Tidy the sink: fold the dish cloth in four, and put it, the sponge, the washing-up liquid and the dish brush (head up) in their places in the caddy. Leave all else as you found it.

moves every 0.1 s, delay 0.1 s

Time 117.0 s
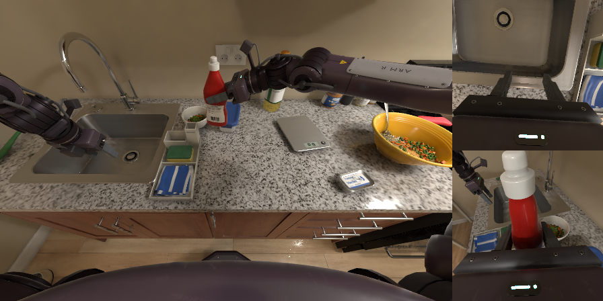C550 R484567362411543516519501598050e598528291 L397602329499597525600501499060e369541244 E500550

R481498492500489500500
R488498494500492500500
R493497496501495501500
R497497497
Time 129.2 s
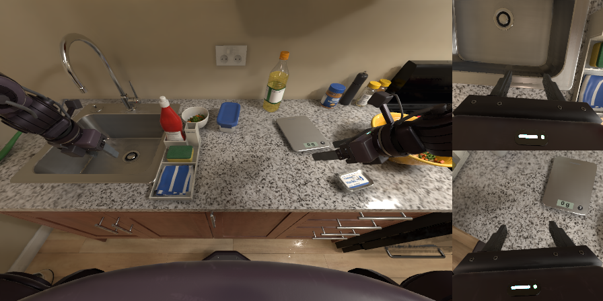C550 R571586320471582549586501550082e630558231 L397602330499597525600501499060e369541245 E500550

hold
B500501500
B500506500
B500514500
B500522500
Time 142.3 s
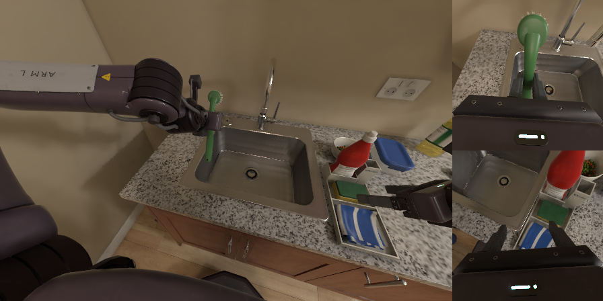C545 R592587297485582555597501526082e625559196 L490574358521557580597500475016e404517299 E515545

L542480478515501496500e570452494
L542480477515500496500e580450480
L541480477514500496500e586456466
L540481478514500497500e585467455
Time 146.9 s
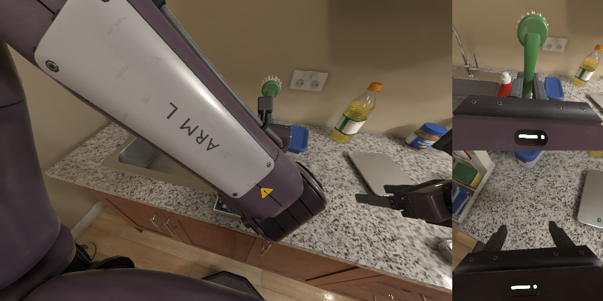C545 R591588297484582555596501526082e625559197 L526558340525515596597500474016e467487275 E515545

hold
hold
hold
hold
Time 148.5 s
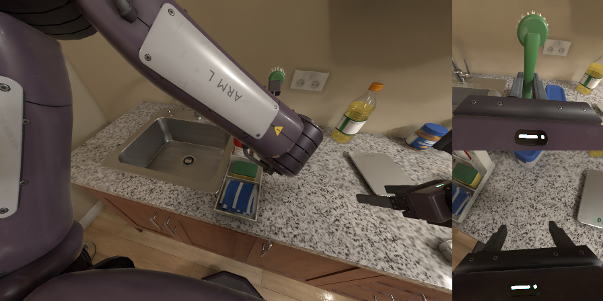C545 R591588297485582555597501526082e625559196 L535559359525516596597500475016e466492286 E515545

L501509505
L499509500
L499506499
hold
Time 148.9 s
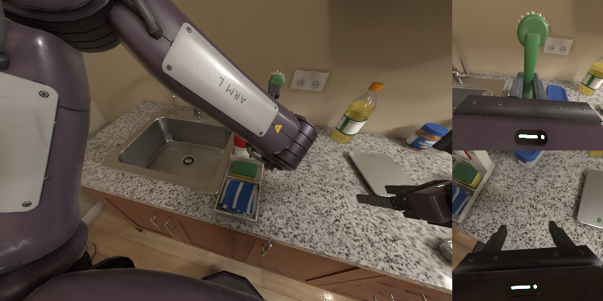C545 R591587297484582555597501526082e625559196 L536563362525515596597500474016e468495289 E515545

hold
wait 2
L498500498
hold
L498501498
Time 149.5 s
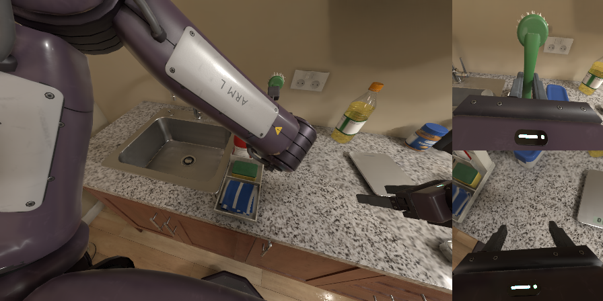C545 R591587297485582555597501526082e625559196 L536563362525515596597500474016e469496289 E515545

L498502499
L498502499
L499502499
L499503499
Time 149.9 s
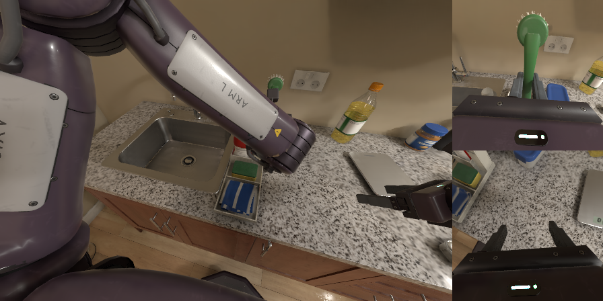C545 R591588297485582555597501526082e625559196 L535564362525515596597500474016e469496290 E515545

L498504499
L498504499
L498504499
L498503499
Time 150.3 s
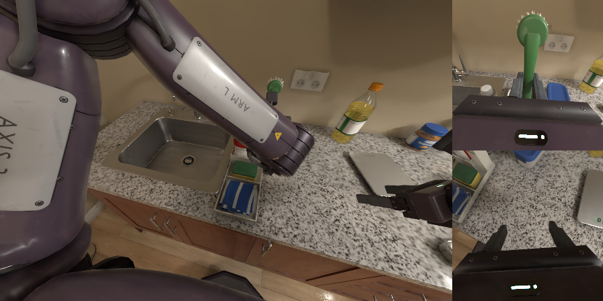C545 R591588297485582555597501526082e625559196 L535566362525515595597500474016e470497290 E515545

hold
L498500499
L498500499
hold
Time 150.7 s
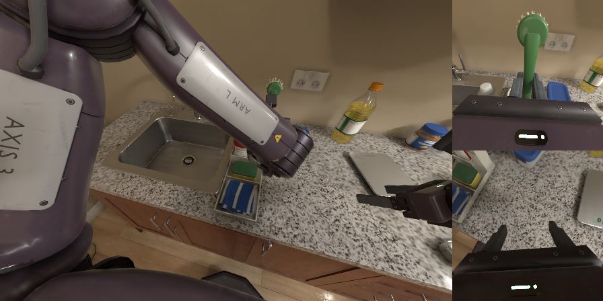C545 R591588297485582555597501526082e625559196 L535567362525515596597500474016e471498291 E515545

hold
hold
L499500499
L498502499
L498503499
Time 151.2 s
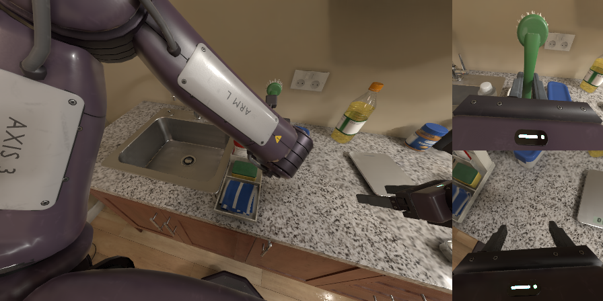C545 R591587297485582555597501526082e625559196 L535568362525515596597500474016e471498291 E515545

L498504498
L499506498
L499507499e502508509
L500508499e500510513
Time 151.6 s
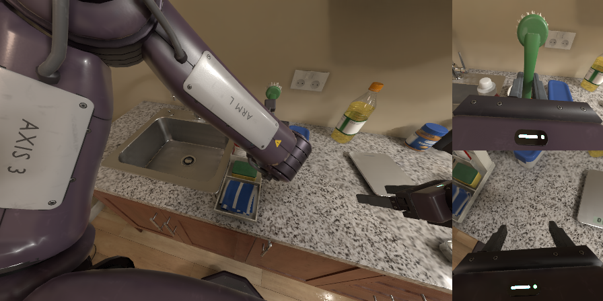C545 R591587297485582555597501526082e625559196 L535571362525515596597500474016e472499292 E515545

L499509500
L499507500
L499505499
L499503498
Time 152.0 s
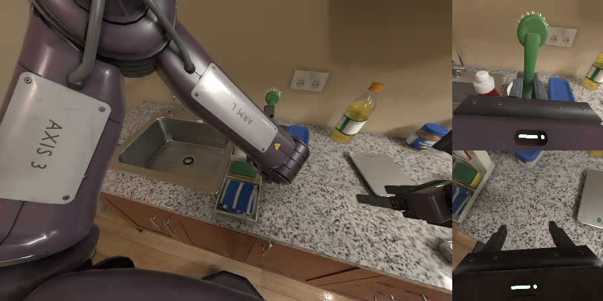C545 R591588297485582555597501526082e625559196 L535574362525515595597500474016e473503295 E515545

L498502499
hold
hold
hold
L499500498
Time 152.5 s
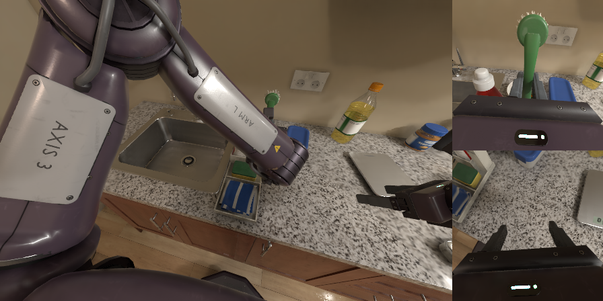C545 R591588297485582555597501526082e625559196 L535575362525515596597500474016e474503296 E515545

L499502498
L499505499
L498507499
L499509499
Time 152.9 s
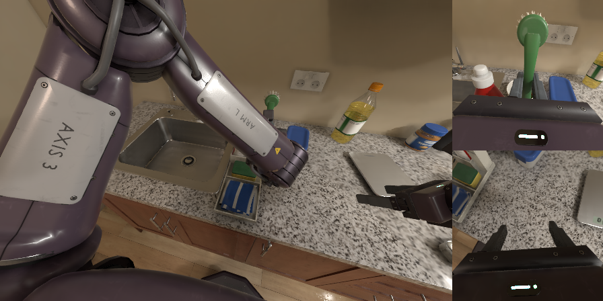C545 R591588297485582555597501526082e625559196 L535577362525515596597500474016e475504296 E515545

L499511499
L499513499
L499513499
L499513499e503513509
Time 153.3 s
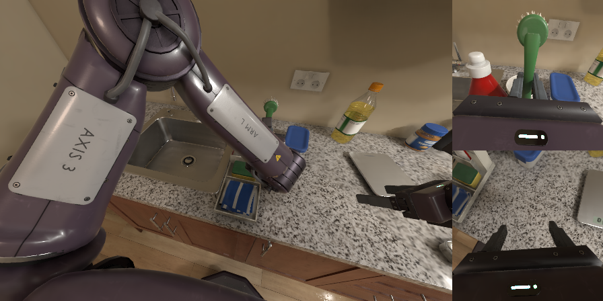C545 R591588297485582555597501526082e625559196 L536583362525515595597500474016e477508298 E515545

L498512500
L498510500e500512510
L498508499e498511510
L498505498
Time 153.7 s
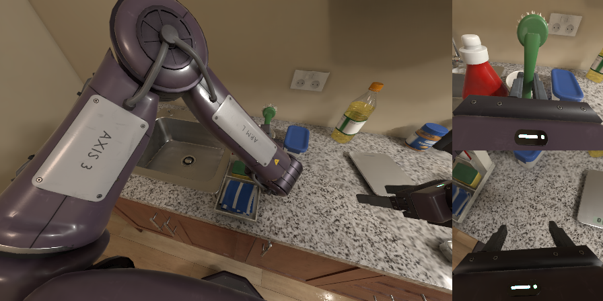C545 R591587297485582555597501526082e625559196 L536588362525515596597500474016e478513301 E515545

L498502498
L499500499
hold
hold
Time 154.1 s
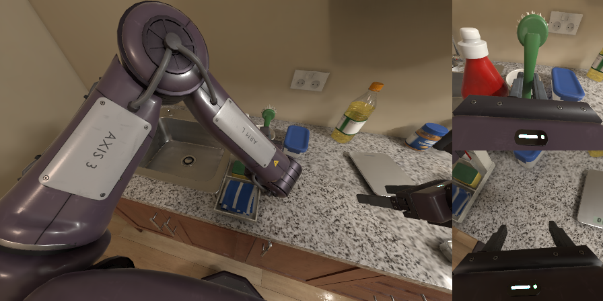C545 R591587297485582555597501526082e625559196 L535589362525515596597500474016e478515303 E515545

hold
L498499499500501500515
L498499499500501500512
hold
hold
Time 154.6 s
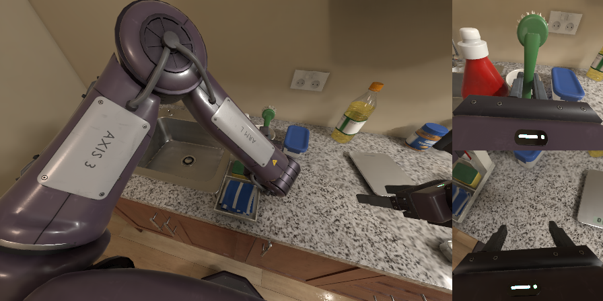C545 R591587297485582555597501526082e625559196 L535589362526515595596500474016e478514303 E515545

hold
hold
hold
hold
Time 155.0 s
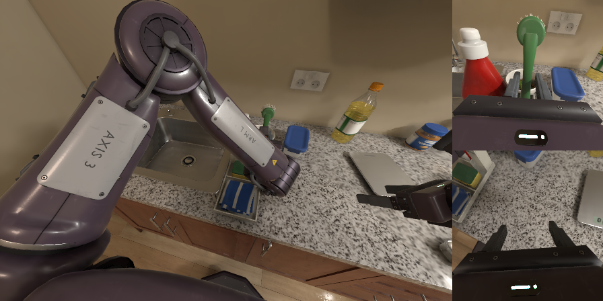C545 R591587297485582555596501526082e625559196 L535589362526515595596500474028e478514303 E515545

hold
L498499496
L498498492499501500500
L496497488498502501500
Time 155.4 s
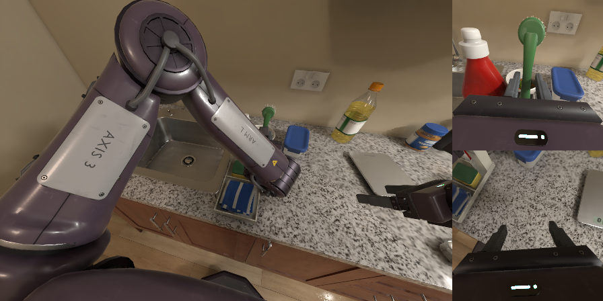C545 R591587297485582555597501526082e625559196 L535589361526516595596500473028e478514303 E515545

L494497484496503501500
L492497478495504501500
L491496473494505502505
L491496473493505502500
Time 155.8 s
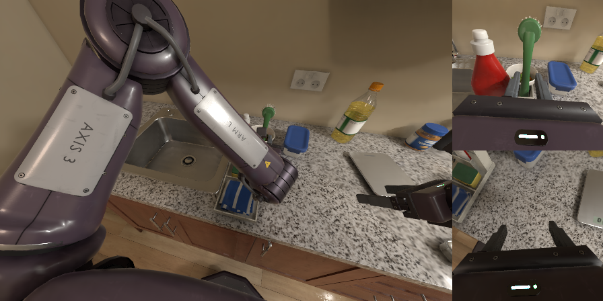C545 R591587297484582555596501526082e625559196 L533588353531522592595500468028e474510302 E515545

L492497476493504502508
L492497481492502503500
L492497485490501504505e478487497
L492496486490500504500
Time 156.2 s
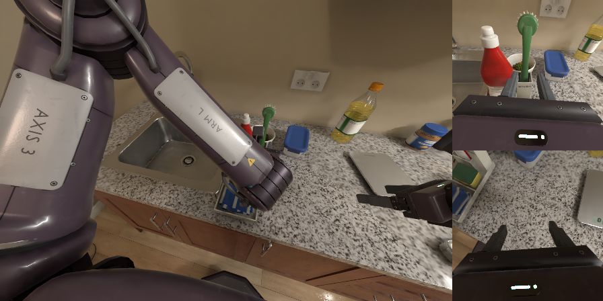C545 R591587297484582555596501526082e625559196 L530586344534534587593500464041e465504301 E515545

L492496485491500504506
L493497484491500504500
L493497484490500503506
L492497484490500503500
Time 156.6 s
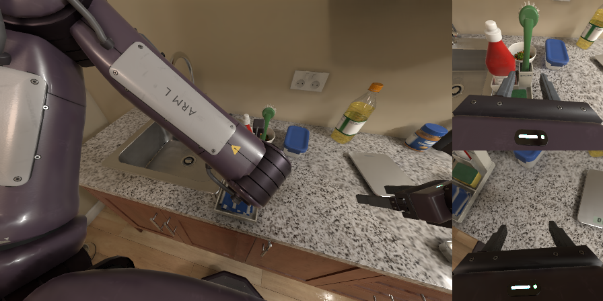C545 R591588297484582555596501526082e625560196 L527586337532549581593500463053e456500300 E515545

L491496484490500504506
L492496485490500504500
L493497485491500503506
L493497485491500503500
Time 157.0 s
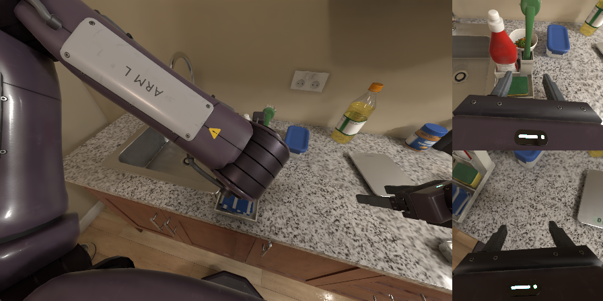C545 R591588297484582555596501526082e625560196 L524584331529562573593500463065e448499299 E515545

L493496485491500504504
L493496487492500503500
L494497490493500502500
L496498494495500502500
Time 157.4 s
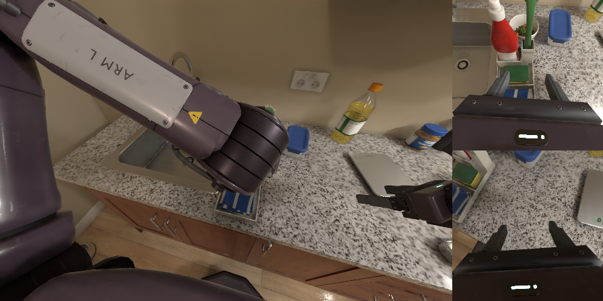C545 R591588297484582555596501526082e625560196 L521583325526572565593500463069e442498299 E515545

L497499496
hold
hold
hold
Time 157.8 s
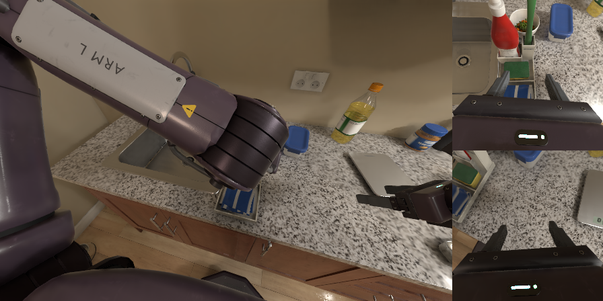C545 R592588297484582555597501526082e625560196 L521583324525574562593500463069e440498298 E515545

hold
hold
hold
hold
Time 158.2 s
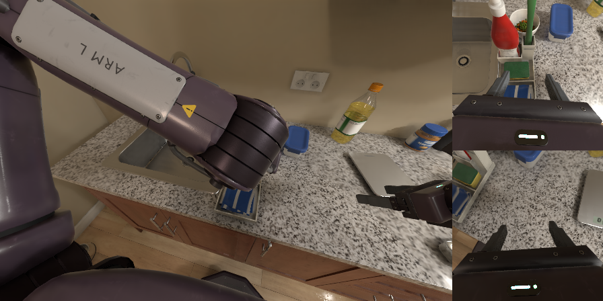C545 R591588297485582555597501526082e625560196 L521583324525574562593500463069e440498298 E515545

hold
hold
hold
hold
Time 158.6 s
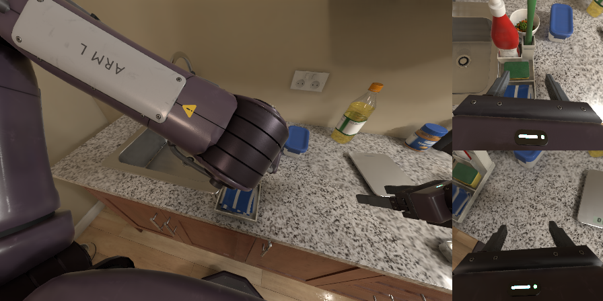C545 R591588297485582555597501526082e625560196 L521583324525574562593500463069e440498298 E515545

done
